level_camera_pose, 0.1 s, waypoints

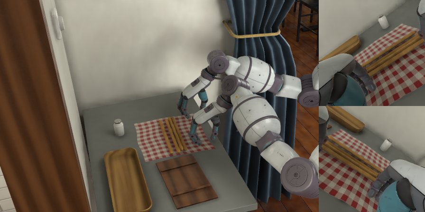R 65 1030 1609, -1 100 0, -98 -1 -19, 39, tips 22 28 153, 30 88 155, 6 88 154. L 97 1031 1419, -1 100 0, 98 1 19, 40, tips 21 -28 153, 30 -88 154, 5 -88 155. Base. Camera 1912, -4 52 85, 100 9 0
R516757652499600500402499481039t500500500i500500500m500500500 L524758605499600500598501519040t500500500i500500500m500500500 B500500500

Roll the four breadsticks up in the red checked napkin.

R514760652500600500402500481039t500501500 L523760604498600499598502520040i500501500
